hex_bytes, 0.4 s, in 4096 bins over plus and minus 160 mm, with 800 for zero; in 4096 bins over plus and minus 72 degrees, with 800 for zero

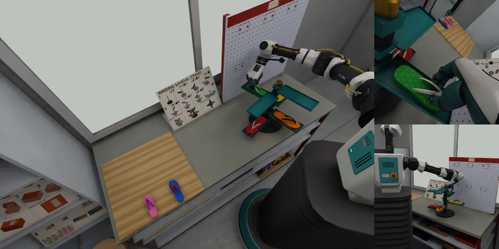R 325 801 868, 0 100 -5, -71 -3 -70, 12, tips 15 30 124, 23 60 125, 6 54 125, -10 43 56, -22 42 51. Base. Camera 1025, -10 79 60, 99 12 0

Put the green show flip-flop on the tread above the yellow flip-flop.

8008008008008008009097F26E880481890F8078039528038047ED8317FB7E7833800800800
